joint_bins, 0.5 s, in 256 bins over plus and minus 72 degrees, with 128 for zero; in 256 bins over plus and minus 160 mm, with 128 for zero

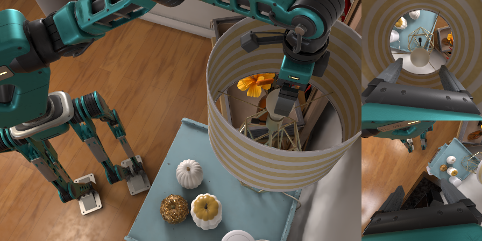R joints 156 1 -102 70 -24 105 -110, 280 47 1356, 0 0 -100, 0 100 0, 94. L joints -31 129 15 40 -52 102 -161, 406 615 1211, 0 -1 -100, -75 66 0, 94. Torso joints 226. Camera 684 348 1809, -44 7 -89, 35 93 -10

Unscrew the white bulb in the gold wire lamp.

128 128 128 128 128 128 128 255 132 125 126 138 126 123 134 195 128
